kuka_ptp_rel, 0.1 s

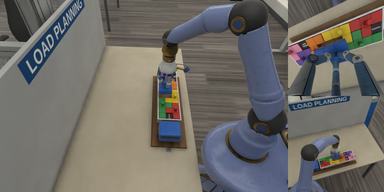R joints 37 27 -10 104 5 50 -89, 375 -319 152, -2 0 -100, 77 64 -1, 10, tips 0 -13 146, 11 6 146, -12 7 146. Torso joints 590. Base. Camera 454 403 803, 4 -69 -72, -100 -6 1

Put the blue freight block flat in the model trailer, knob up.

PTP_REL {A1 0.22, A2 0.39, A3 0.10, A4 0.48, A5 0.43, A6 -1.22, A7 0.09}
GRIP(0.0)
